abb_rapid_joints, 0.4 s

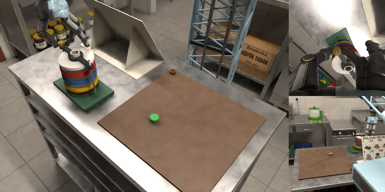R joints -3 66 -54 75 54 66 168, 795 -344 196, -1 1 -100, -72 70 1, 21, tips 0 -23 175, 30 95 177, 0 21 178, -30 95 176. Torso joints 667. Base. Camera 1326 393 718, -60 -40 -69, -55 84 -1
MoveAbsJ [-3.2,65.6,-53.9,75.3,53.8,66.0,168.4], vmax, fine, tool0;
g_MoveTo 20.8;
Set_thumb [0.0,-23.1,175.4];
Set_index [30.3,94.7,176.6];
Set_middle [0.0,21.1,177.8];
Set_ring [-30.3,95.0,176.1];
Set_torso [667.2];
Set_base [0.0,0.0,0.0];

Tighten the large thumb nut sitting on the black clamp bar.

MoveAbsJ [-3.6,65.8,-54.6,75.4,54.3,66.3,171.8], vmax, fine, tool0;
g_MoveTo 0.0;
Set_thumb [0.0,-13.2,171.4];
Set_index [30.3,94.6,176.7];
Set_middle [0.0,5.0,171.8];
Set_ring [-30.3,94.6,176.3];
Set_base [0.1,0.0,0.0];
